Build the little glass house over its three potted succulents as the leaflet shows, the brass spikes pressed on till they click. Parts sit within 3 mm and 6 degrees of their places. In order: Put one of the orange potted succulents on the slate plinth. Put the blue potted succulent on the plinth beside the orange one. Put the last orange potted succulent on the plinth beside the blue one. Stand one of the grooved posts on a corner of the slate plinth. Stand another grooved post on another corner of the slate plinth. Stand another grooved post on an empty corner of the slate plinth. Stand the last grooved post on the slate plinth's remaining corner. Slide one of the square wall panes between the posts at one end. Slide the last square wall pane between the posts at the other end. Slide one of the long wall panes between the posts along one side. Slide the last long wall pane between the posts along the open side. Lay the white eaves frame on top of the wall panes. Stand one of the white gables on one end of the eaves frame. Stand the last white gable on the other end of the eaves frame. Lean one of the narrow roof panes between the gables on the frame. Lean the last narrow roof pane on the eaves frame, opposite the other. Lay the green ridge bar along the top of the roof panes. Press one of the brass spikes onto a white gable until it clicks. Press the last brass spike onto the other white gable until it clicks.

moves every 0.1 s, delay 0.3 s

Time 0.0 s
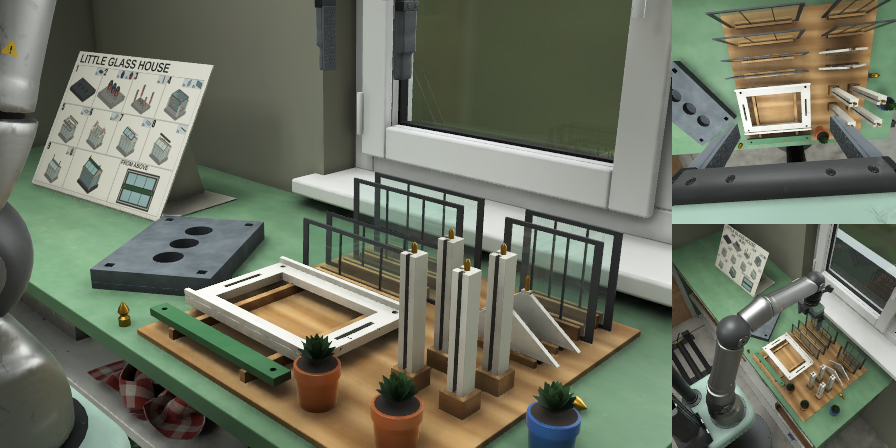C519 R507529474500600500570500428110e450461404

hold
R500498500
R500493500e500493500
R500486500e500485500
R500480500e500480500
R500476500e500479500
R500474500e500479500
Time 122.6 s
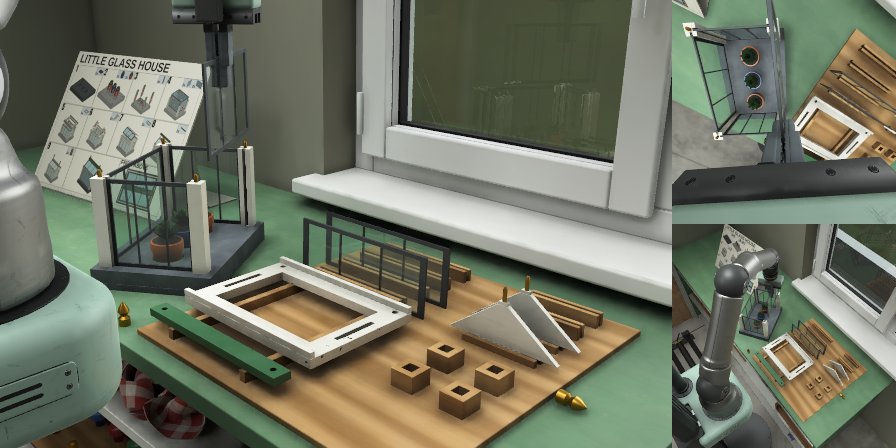C519 R458538513499600500599501483003e446439433

hold
hold
hold
R500502500
R500504500
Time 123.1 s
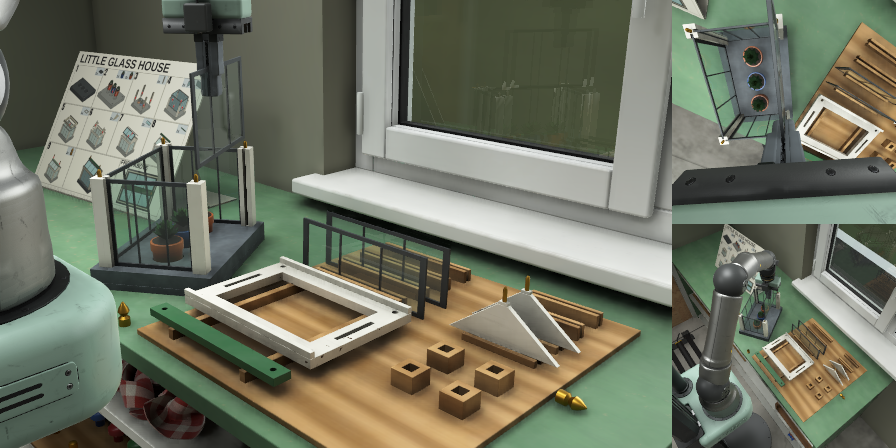C519 R456541513500600500598500480003e444440435

R500505500
R500505500
R500505500
R500505500
R500504500
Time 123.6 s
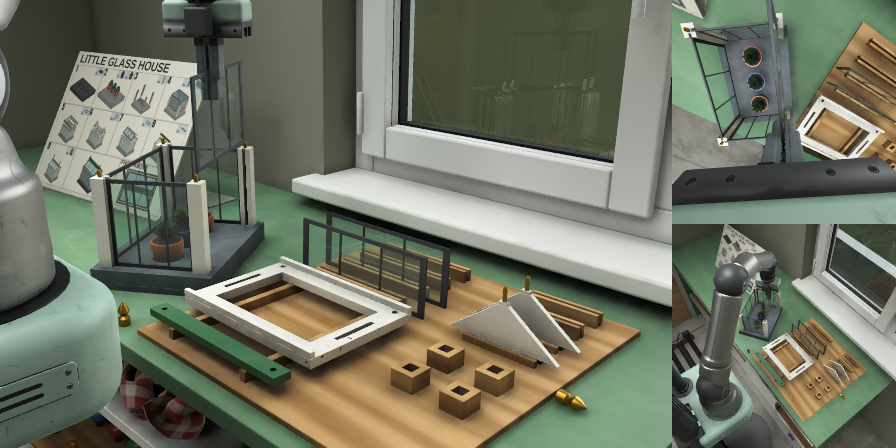C519 R456542513500600500598500480003e445440435

R500504500
R500504500
R500505500
R500504500
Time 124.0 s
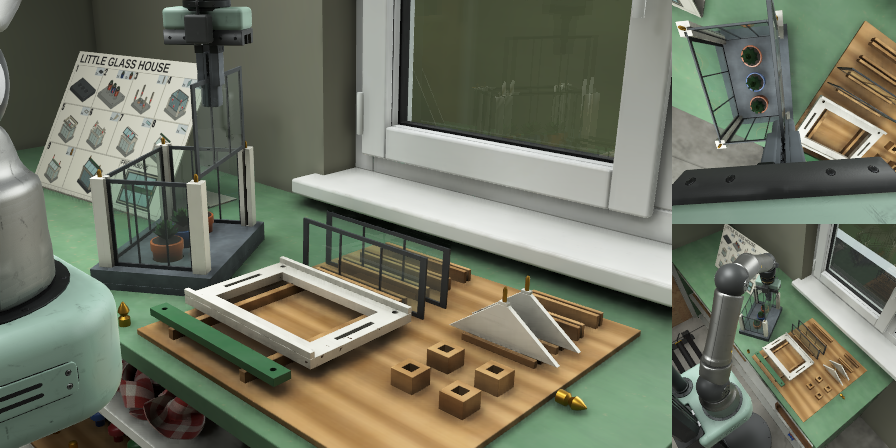C519 R456545513500600500598500480003e445441436

R500503500
hold
hold
hold
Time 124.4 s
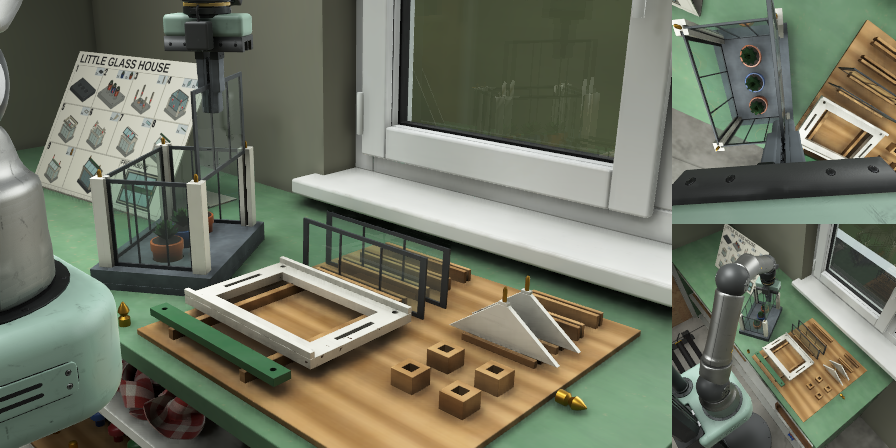C519 R456547513500600500598500480003e445441437

R500510500
R499521500
R499528501
R499529500
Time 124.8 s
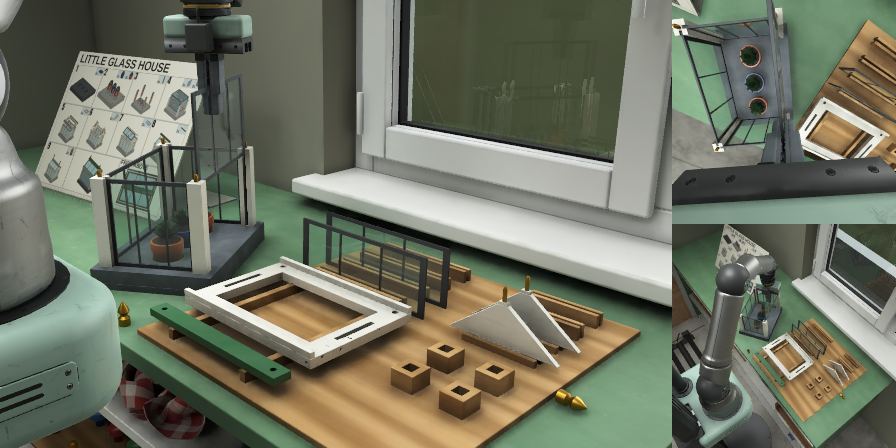C519 R456548513500600501598500480003e445441437

R500530500
R501530500500500500500
R500530500
R500529500
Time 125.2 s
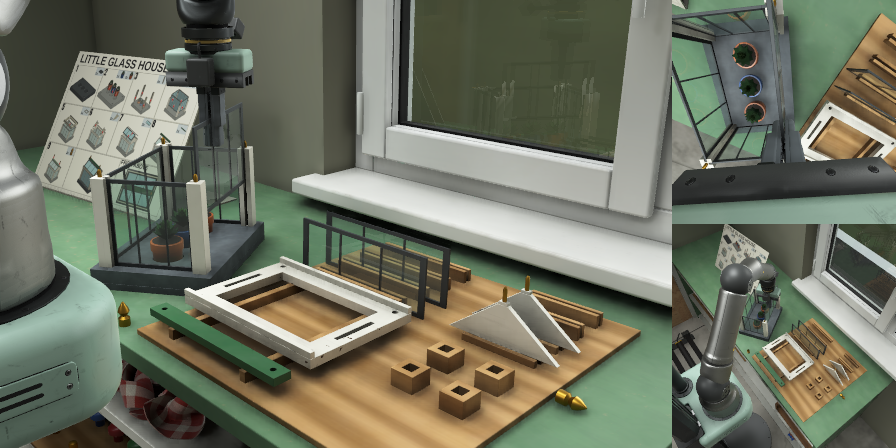C519 R456560513500600500598500480003e446446442

R500523500
R500515500
R500510500
R500507500
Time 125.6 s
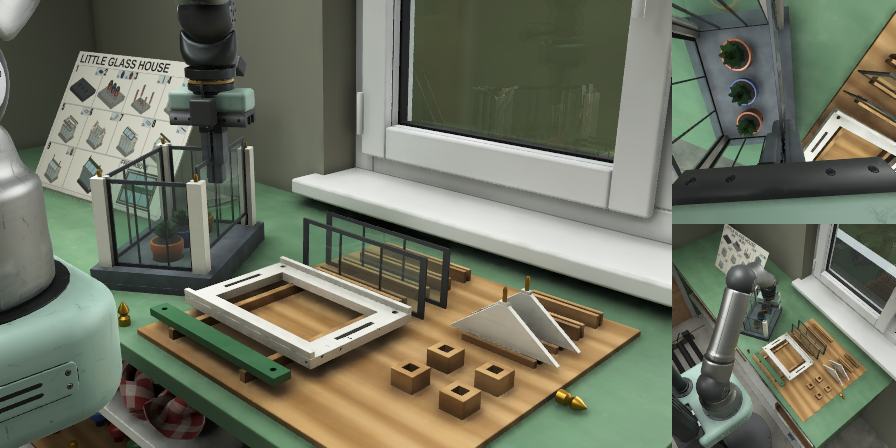C519 R456572513500600500598500480003e448452448

R500504500
hold
hold
R500501500500500500516
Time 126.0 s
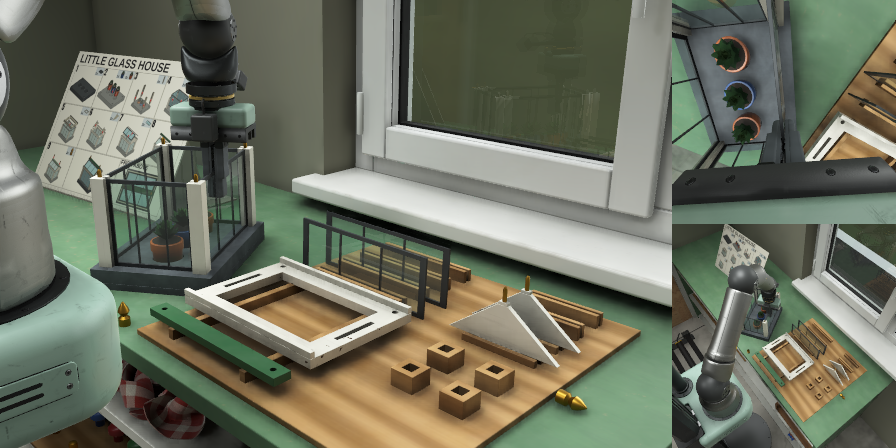C519 R456577513500600500598500480003e448454451

hold
R500501500
hold
hold
hold
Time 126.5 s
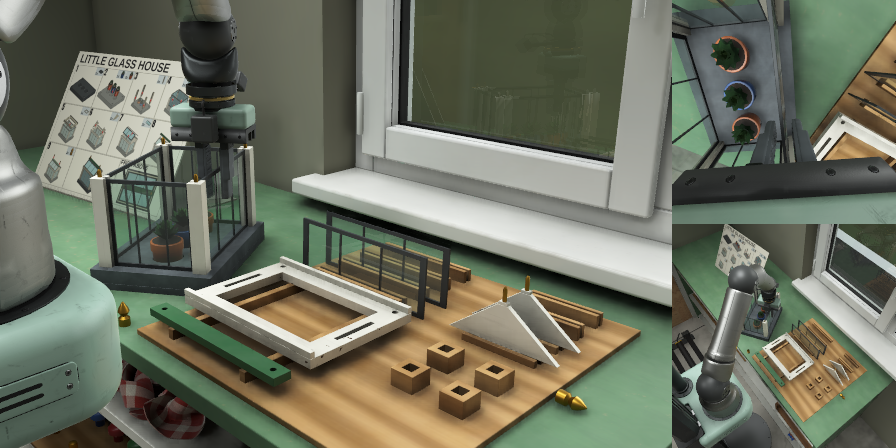C519 R456578514500600500598500480019e448455451

R500489500
R501478500
R502470499
R504469498500498500506
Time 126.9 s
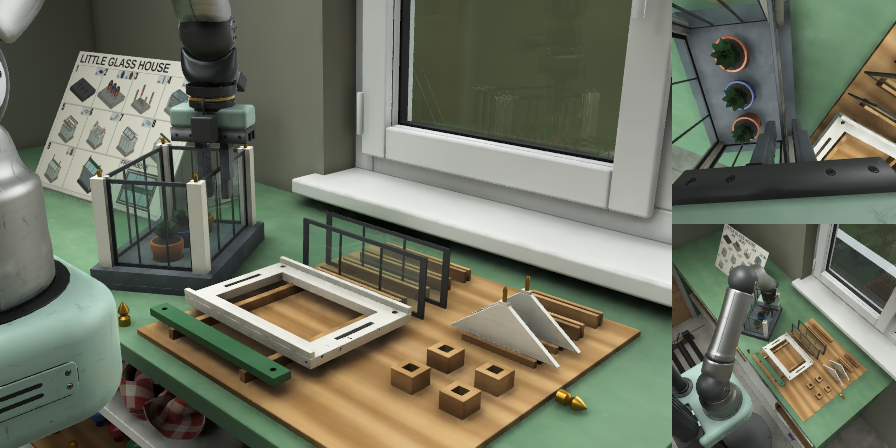C519 R456577513500600500598500480019e448455451

R510476492500494500500
R518487484500489500500
R524502479500486500500
R528514476500484500505
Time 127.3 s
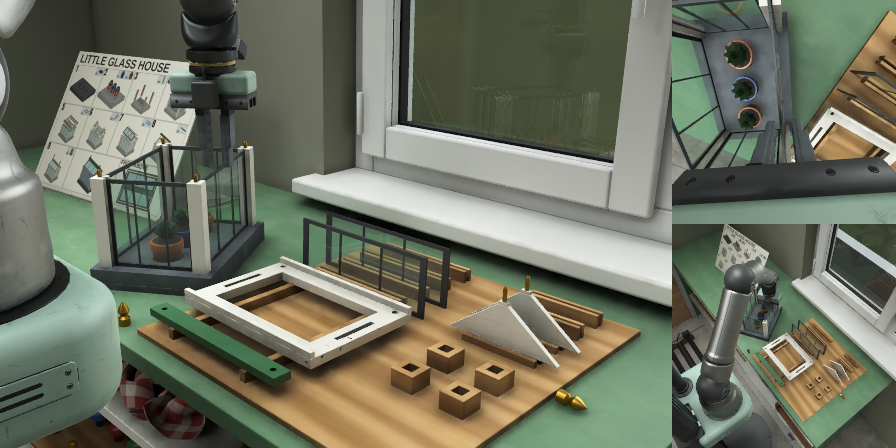C519 R457566513500600500598500481019e448449445

R532521472499481500500
R536524469500479500505
R538526467500478500500
R538526467500478500505
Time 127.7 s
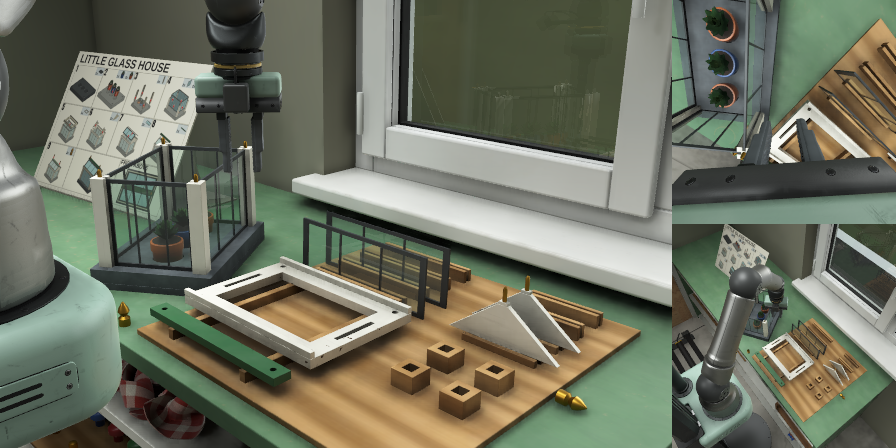C519 R469567503500600500600500505030e454446439

R537526467500478500500
R537525467500478500505
R537525468500479500500
R535524470500481500500
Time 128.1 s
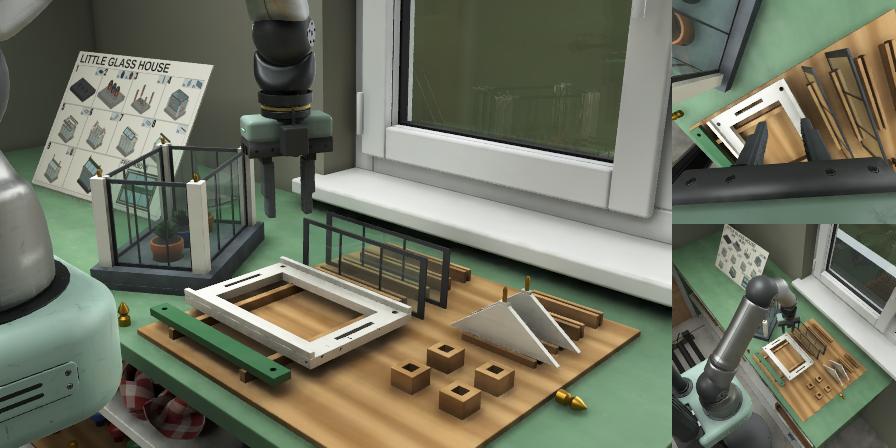C519 R483577490500600500594500534040e467449435

R527519477500485500500
R518512485500489500500
R509506492
R503502497500499499505
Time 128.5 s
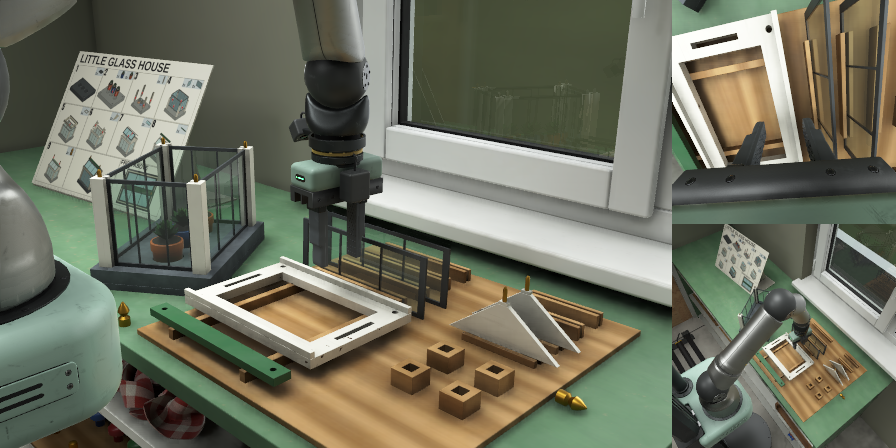C519 R500588476499600500578501562045e482455429

hold
R499500501500500500497
hold
R500500500
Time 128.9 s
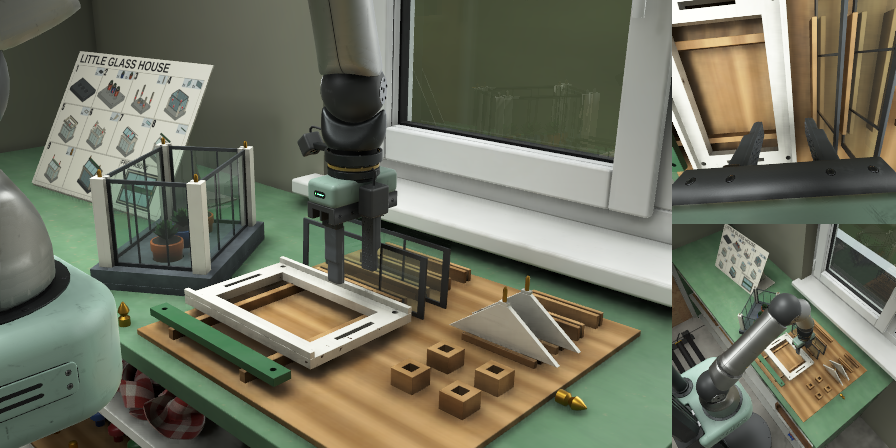C519 R504592472500600500572500570050e486457427

hold
hold
R500508500
R500516501
R500521501
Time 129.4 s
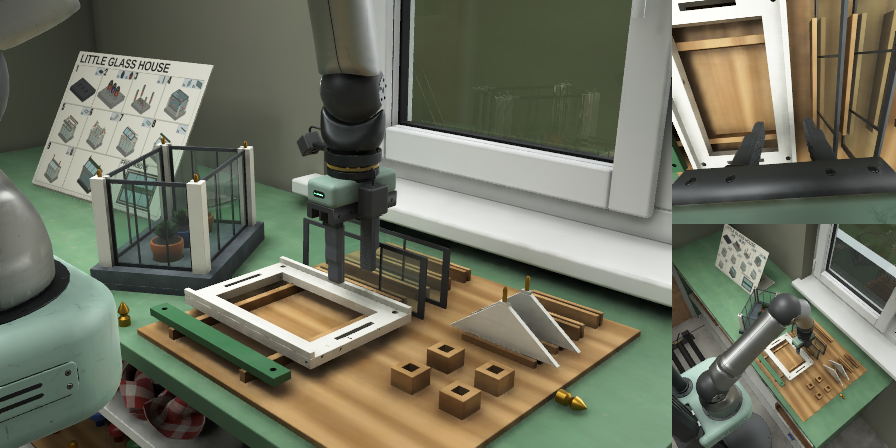C519 R504592472500600500572500570047e486457427

R500521500
R500516499
R500510500
R500505500
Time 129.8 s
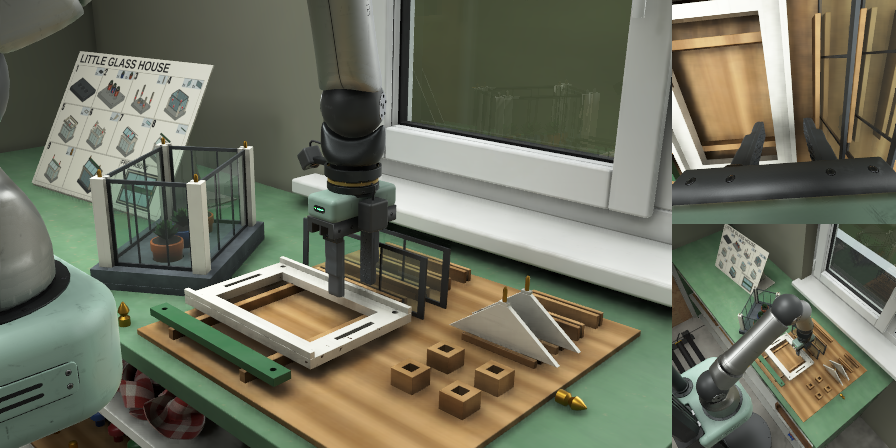C519 R504596472499600500572501570047e488461430

hold
R500500500
R500500500500500500460
R500500500500500500460
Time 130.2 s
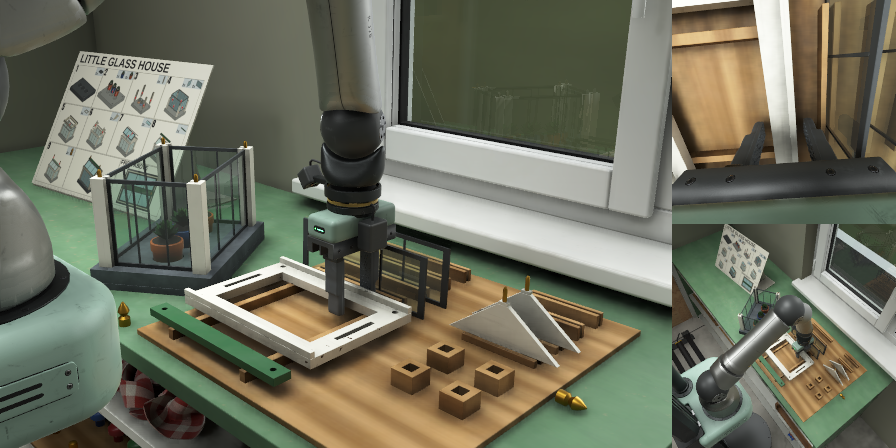C519 R504603472499600500572500570047e489465433

R500500500500500500472
hold
hold
hold
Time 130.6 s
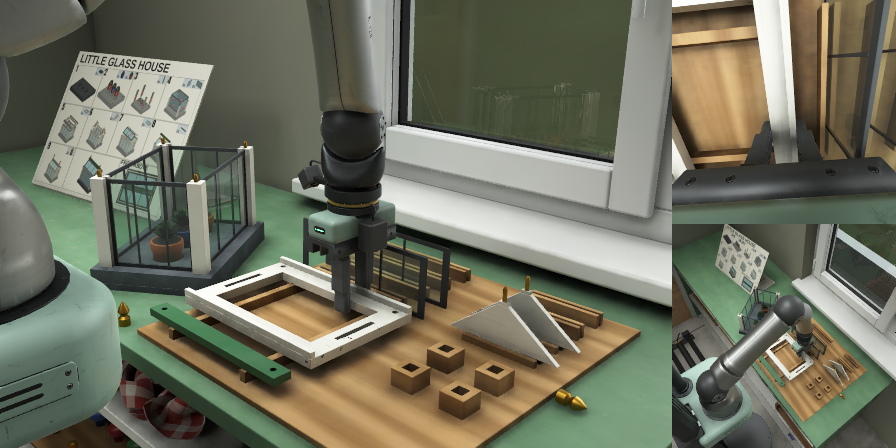C519 R504603472500600500572500570026e489465433

R500488500
R500475500
R500467500
R500463500
R500461500
R500461500
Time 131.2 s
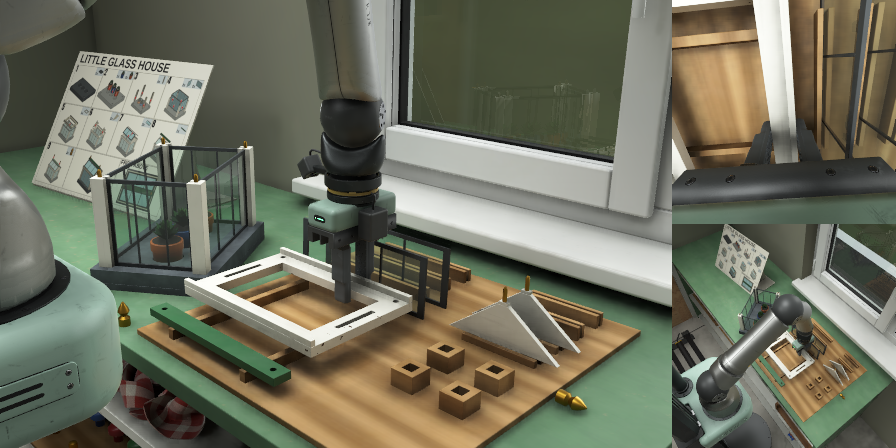C519 R504597472500600500572500570027e487461430

R500462501
R498462502500501501500
R492463506500505500500
R484466513500509500500
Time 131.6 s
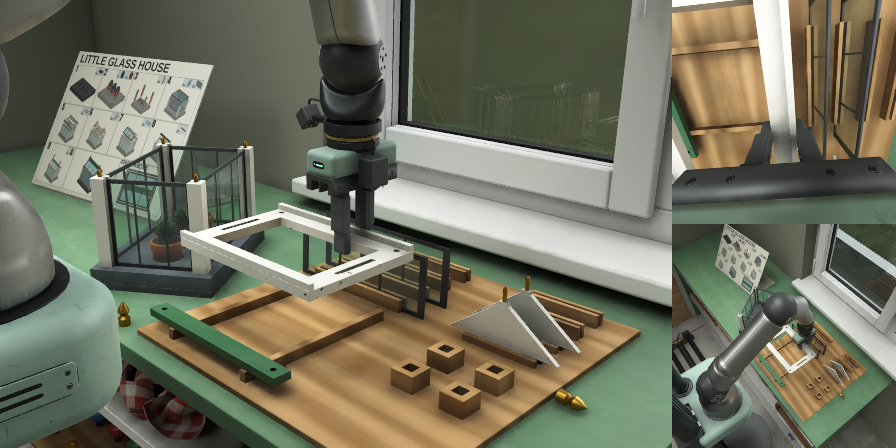C519 R505581472500600500572500570027e482450422

R473476523499515501500
R465487530499520501500
R458494535500524500500
R455496538500526500500
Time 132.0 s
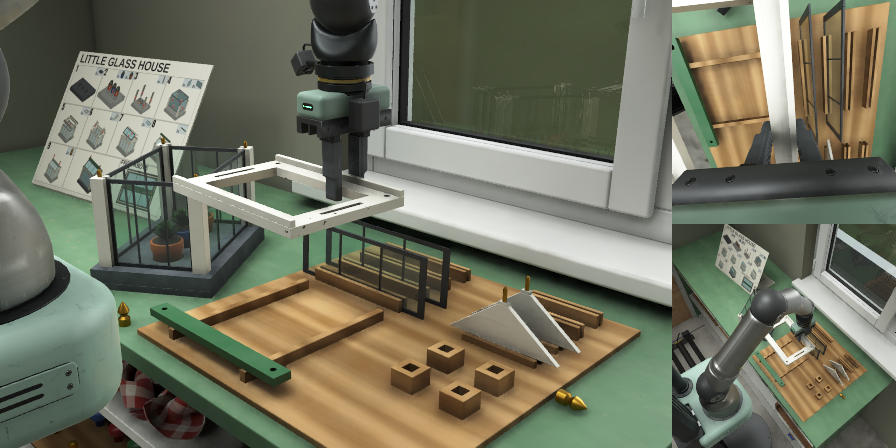C519 R501564475500600500577500564027e474442417

R453496539500526501500
R454496538500525501500
R458496534500523500500
R464498530500521500500
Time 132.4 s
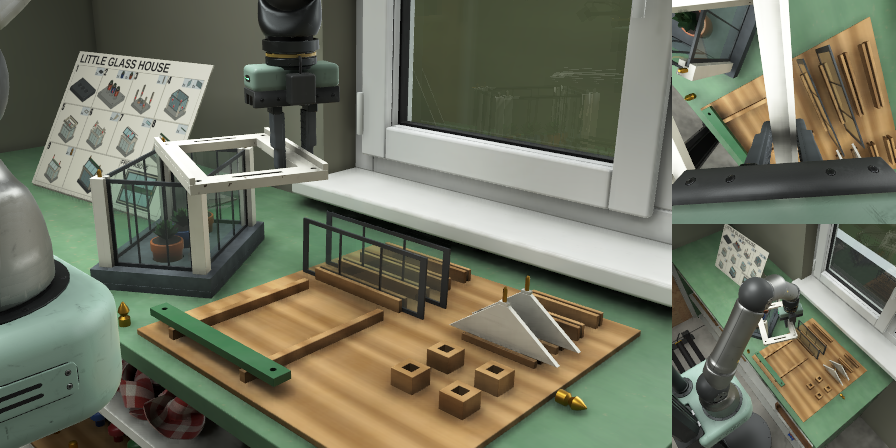C519 R486561488500600500593500538027e464441426

R471500524500517501500
R477503519501513501500
R483508515501510500500
R488512510500507500500
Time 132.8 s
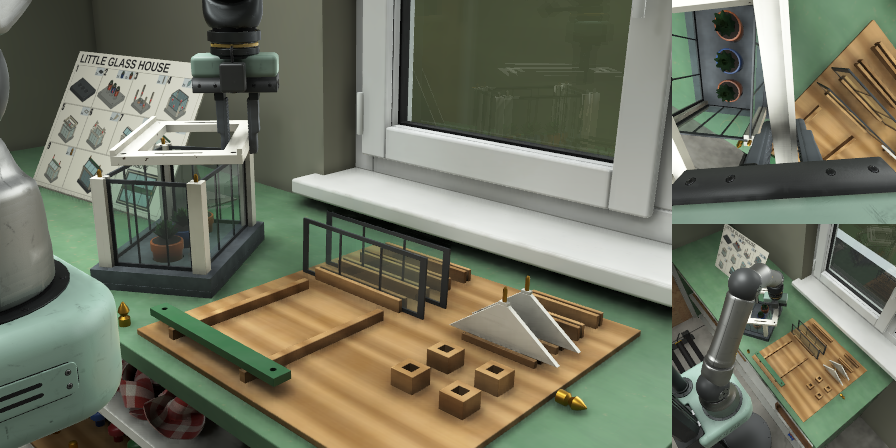C519 R464559505500600499600500497027e454443436

R494509505
hold
R500499499501500501500
hold
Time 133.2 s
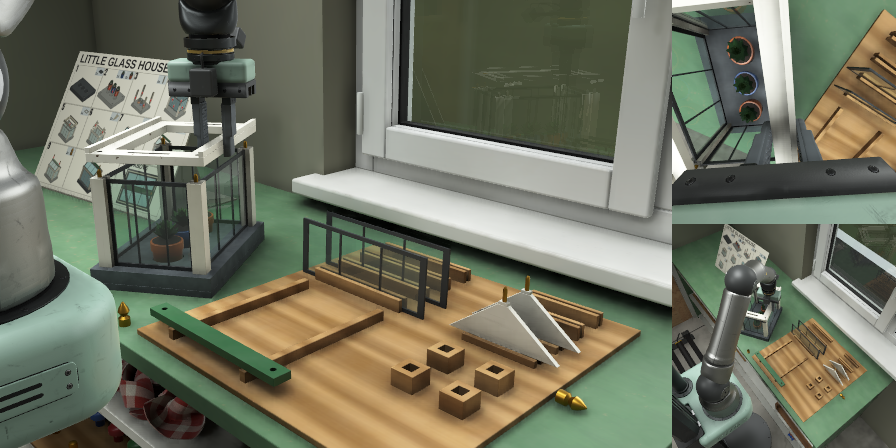C519 R456563512500600499598500481027e450447443

R500500500
R500502500501501500500
R500504500
R500504500
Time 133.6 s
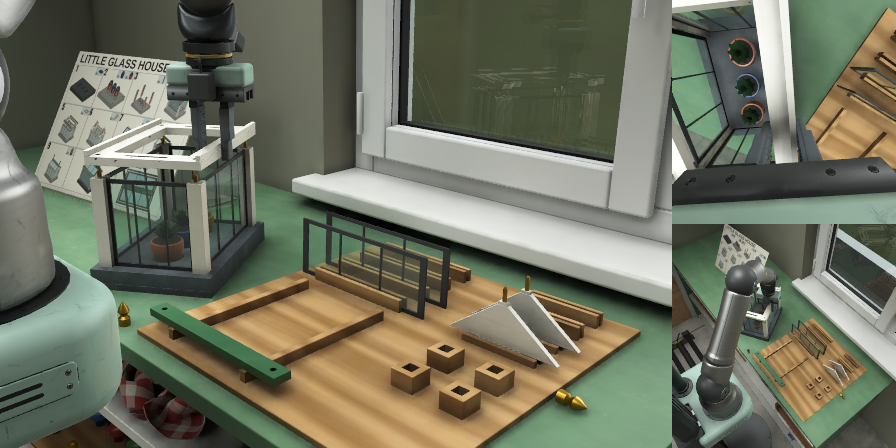C519 R456563512499600500598501480027e450447443

R500504501
R499504500
R499504500
R500504500
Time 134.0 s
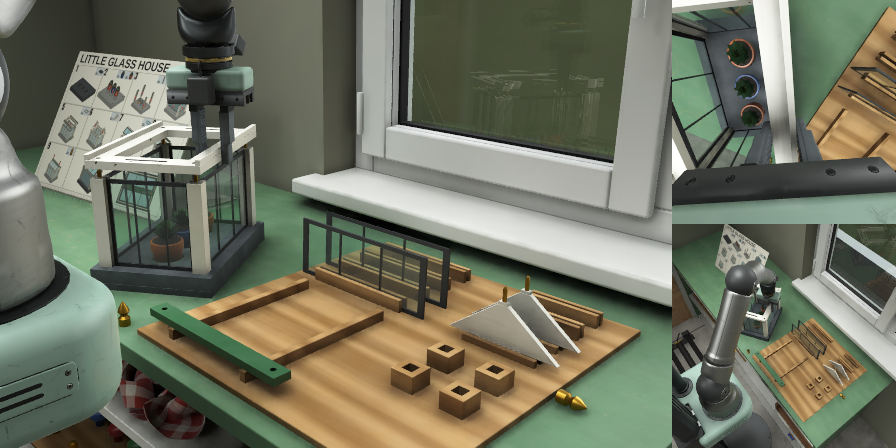C519 R456565512500600501598501479027e450448443

R500504500
R500504500
R500503500
R500502500
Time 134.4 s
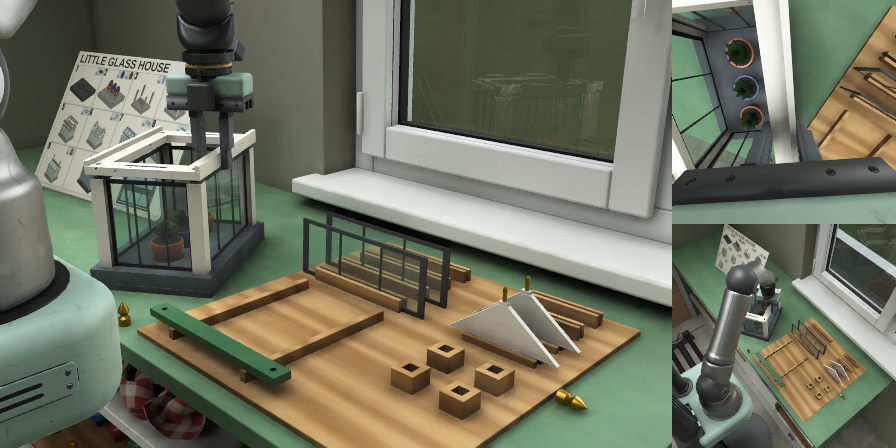C519 R456567512500600501598501480027e450449444

hold
hold
R500501500500500500514
hold
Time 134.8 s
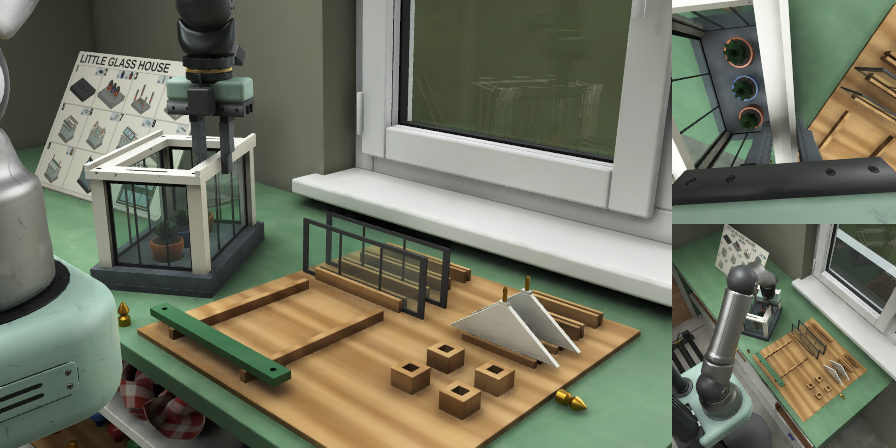C519 R456568512499600501598501480027e450449445

hold
hold
hold
hold
hold
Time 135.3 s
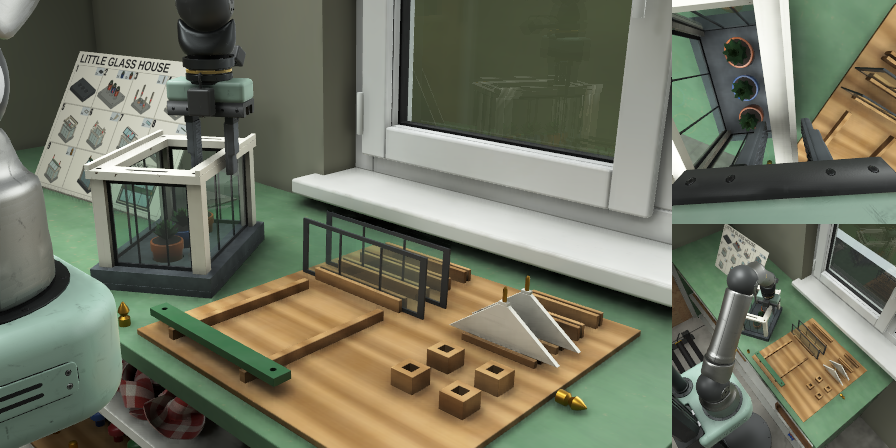C519 R456568512499600500598501480041e450449445

R500488500
R501475499500500500503
R507469496500498500500
R515471492500496500495
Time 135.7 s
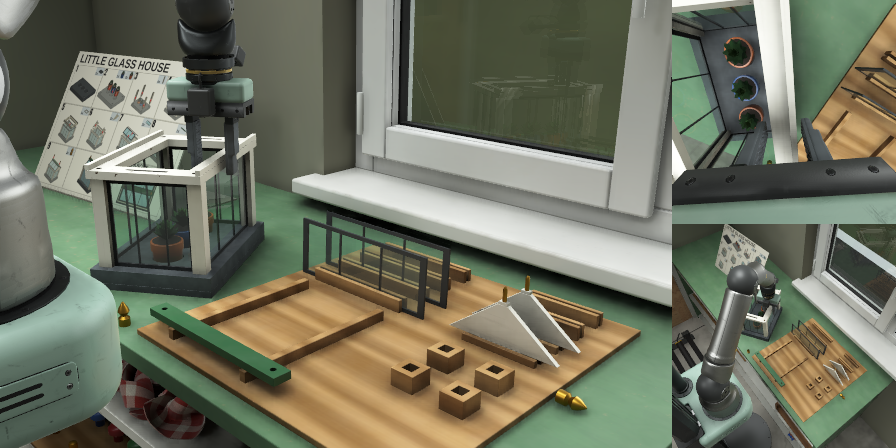C519 R456568512499600500598501480041e450449445

R525484485500493500500
R533499479500490500496
R542510475500488500500
R548513473500487500500
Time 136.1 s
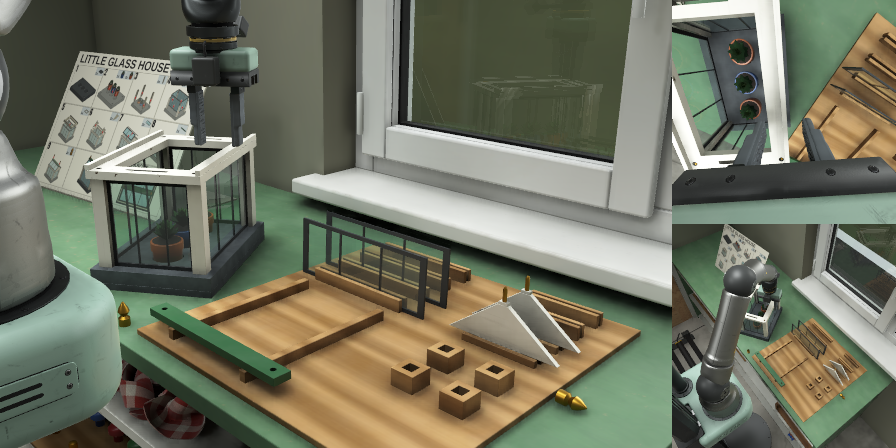C519 R459557511500600501598501482041e450444438

R551515471499486500500
R552515470499485500496
R551516470500486500500
R550516470500486500500
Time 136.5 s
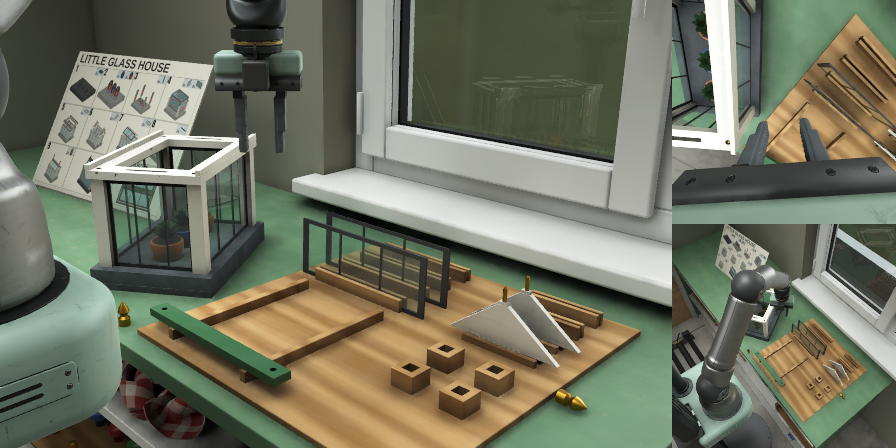C519 R477559500499600501600501500037e459443432

R550515471500485499500
R551515471500486499497
R551515470500486500507
R551515471500486500500
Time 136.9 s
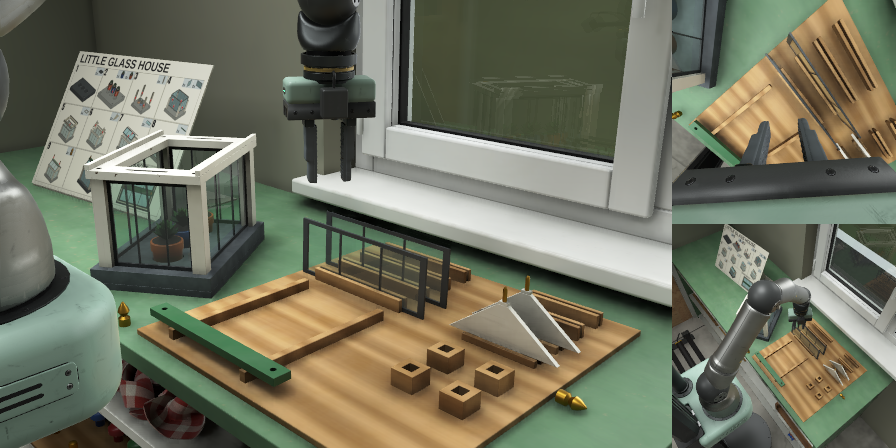C519 R497565488499600500598501519033e472446427

R551515470500485500500
R550515470500486500497
R547514471500487499507
R541513475500488499500
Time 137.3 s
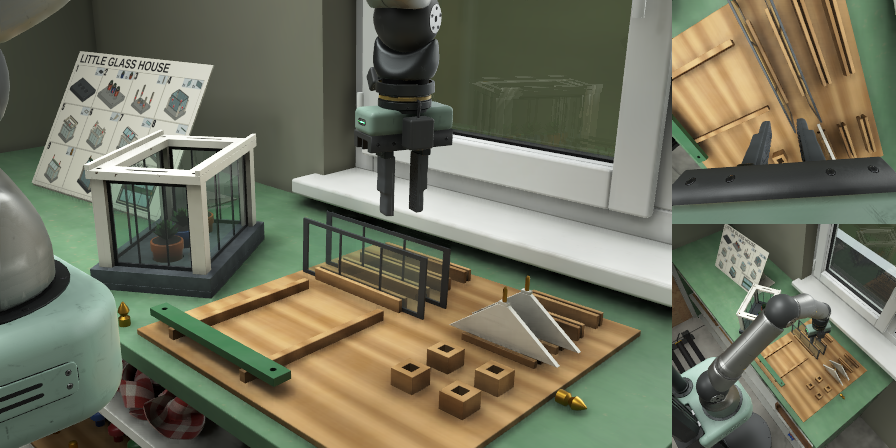C519 R522573474499600500590501543030e486452419

R529509482500491500500
R519506489500495500500
R514503493500497499500
R512503493500497499500
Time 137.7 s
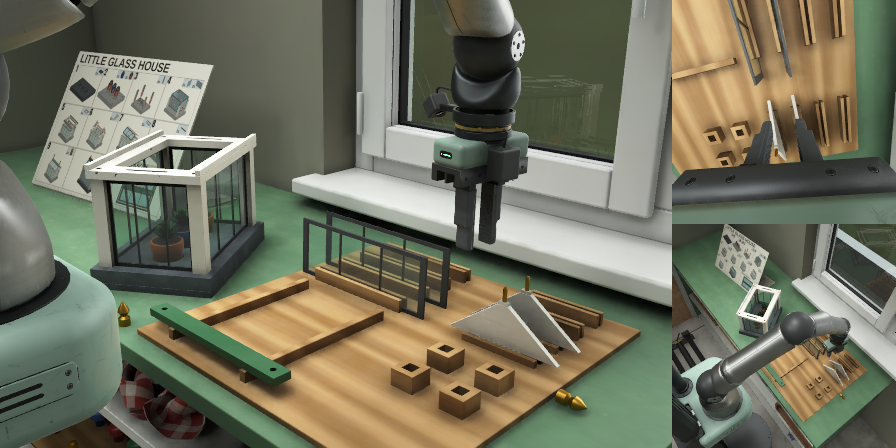C519 R541578463499600500581501559027e498461411

R511504493500497500500
R511504493500497500503
R511504494500497500500
R509505494500497500496
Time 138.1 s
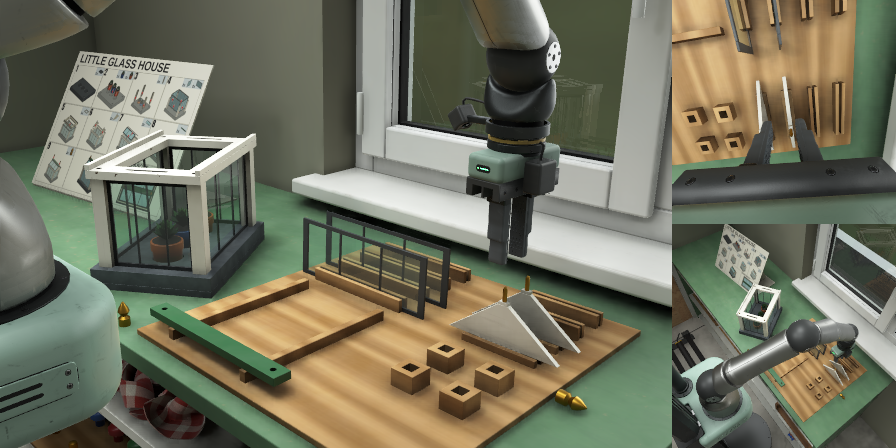C519 R550581457499600500575501566027e502464409

R506503497
hold
hold
hold
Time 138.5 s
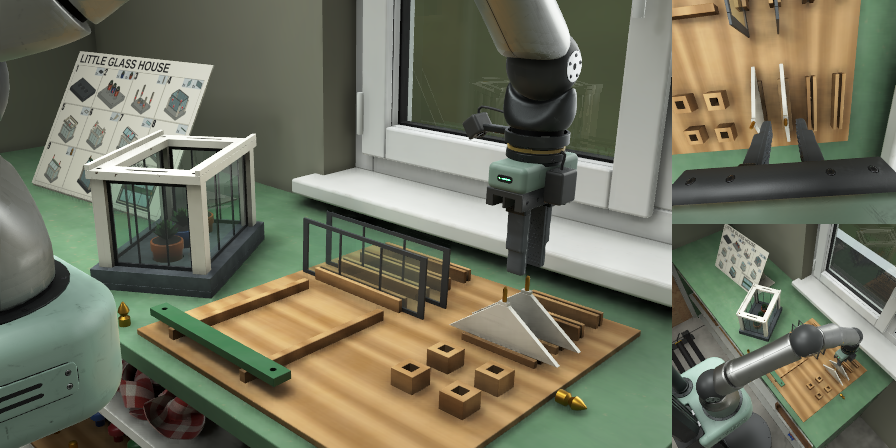C519 R554583455499600500572501569029e504467407

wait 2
R499512501
R500525501
R500532501
R500531500
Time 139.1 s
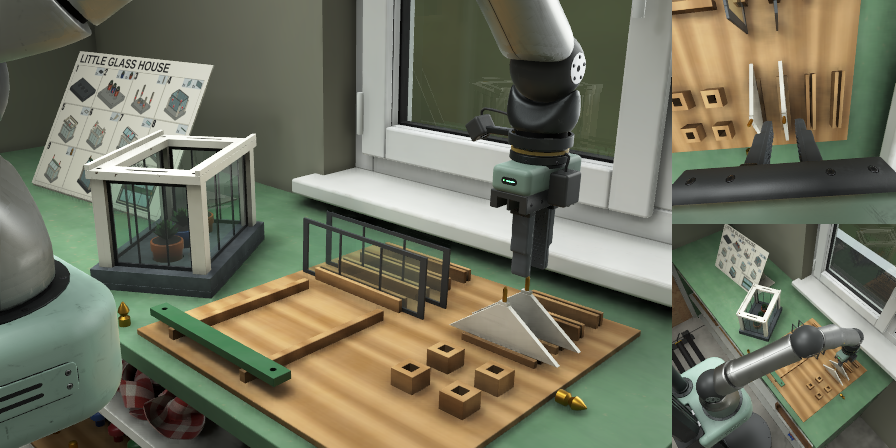C519 R555583454499600500572501570026e505467407

R500525500
R500517500
R500508499
hold
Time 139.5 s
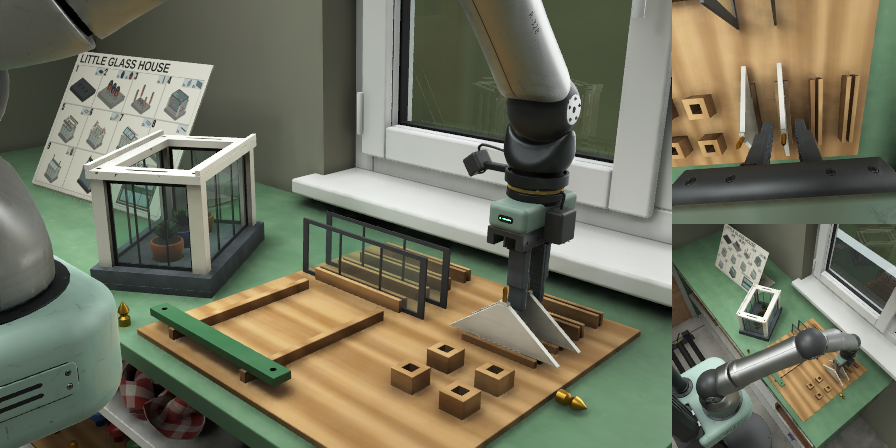C519 R555595455499600499572501570026e508475409

R500500500
R499500500500500499474
hold
hold
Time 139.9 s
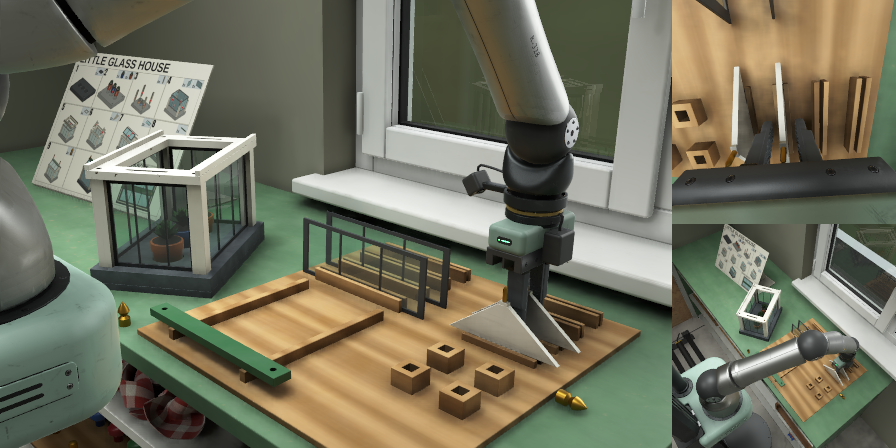C519 R555600454499600500572501570026e509478410

hold
hold
hold
R501488500
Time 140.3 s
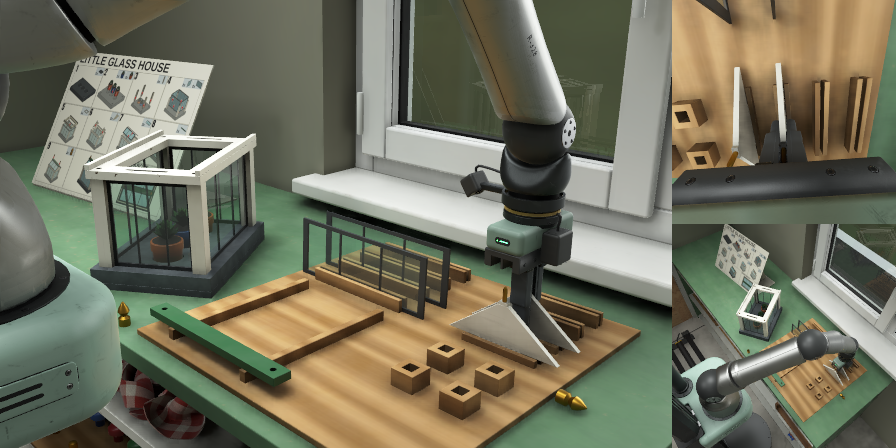C519 R555600454500600500572500570005e509477410

R500476500
R499467500
R498464502500499501500
R491462508500498501500
R482463515500497500500
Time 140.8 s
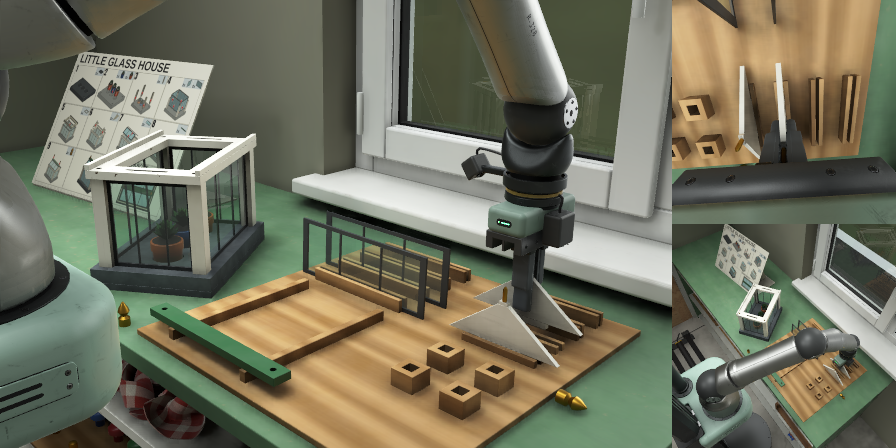C519 R555593454500600500572500570005e508474409

R471471525500496500500
R463480533500495500500
R458485537500493500500
R455485539500493500500
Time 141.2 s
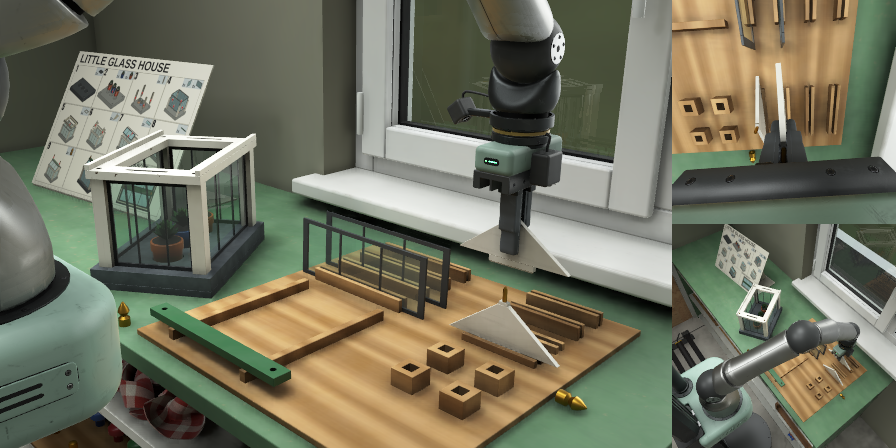C519 R549577459500600500569500572005e501463408

R455485539500493501500
R456485539499493501500
R456485539500493500500
R456485540500493500500
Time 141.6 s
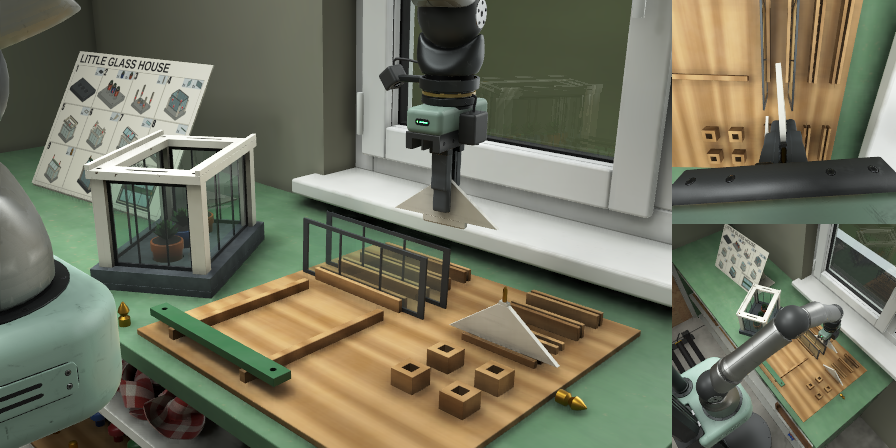C519 R533570473500600500563500578005e492456415

R456486539500493501500
R456486540500493501500
R456485539500493500500
R456485538500493500500
